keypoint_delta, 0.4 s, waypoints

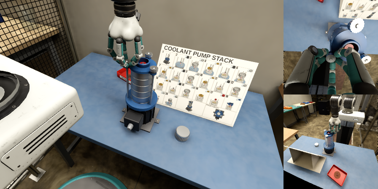R -43 277 470, 0 100 0, 28 0 -96, 28, tips 0 -23 147, 21 0 144, 11 19 146, -7 21 146, -20 -11 146. Base. Camera 584, 2 68 73, 100 -3 0

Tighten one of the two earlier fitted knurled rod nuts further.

R500480500496500503503500496t500498499i502499501m502502501r498502501l497499500 B500500500
